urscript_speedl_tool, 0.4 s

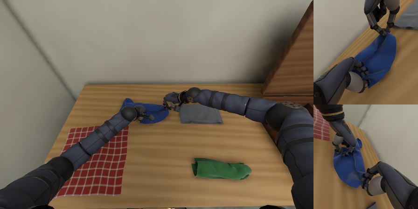R 70 608 483, -8 99 7, -75 -10 65, 0, tips 15 42 123, 24 53 125, 6 53 124, -10 43 56, -22 41 51. L -88 657 438, 0 100 3, -20 3 -98, 7, tips 16 -38 122, 23 -60 124, 6 -61 124, -9 -40 60, -21 -40 54. Base. Head 0 50. Camera 671, 0 77 64, 100 0 0

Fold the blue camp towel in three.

speedl(in_tool([0.000, 0.000, 0.000, 0.00, 0.00, 0.00]), a=5) # right
rq_move(255) # right
set_thumb([0.000, 0.000, 0.000]) # right
set_index([0.000, 0.000, 0.000]) # right
set_middle([0.000, 0.000, 0.000]) # right
set_ring([0.000, 0.000, 0.000]) # right
set_little([0.000, 0.000, 0.000]) # right
speedl(in_tool([0.002, -0.007, 0.000, 0.00, 0.00, 0.00]), a=5) # left
rq_move(254) # left
set_thumb([0.004, -0.022, -0.007]) # left
set_index([-0.001, 0.013, -0.004]) # left
set_middle([0.000, 0.012, -0.004]) # left
set_ring([-0.002, -0.002, -0.003]) # left
set_little([-0.001, -0.003, -0.005]) # left
set_base([0.000, 0.000, 0.000])
set_head([0.00, 0.00])
